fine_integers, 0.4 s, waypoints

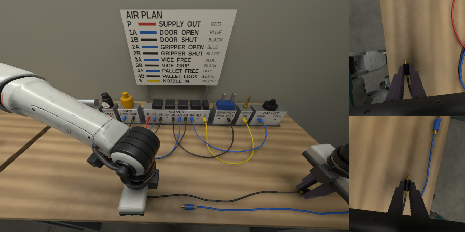R 275 -420 30, 0 -17 -99, -100 -2 0, 14. L 262 106 31, 0 18 -98, 100 2 0, 14. Base. Head 0 41. Camera 154 0 454, 75 0 -66, 0 -100 0
27535,-42044,2979,21545,-21109,1869,1369,26177,10638,3104,-21106,-21442,-1883,1354,0,0,0,-26,7168

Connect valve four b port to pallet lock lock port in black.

35480,-44025,8730,24830,-16427,1523,0,34800,3097,8820,-25561,-17370,-2897,0,-9,1,0,-31,7171
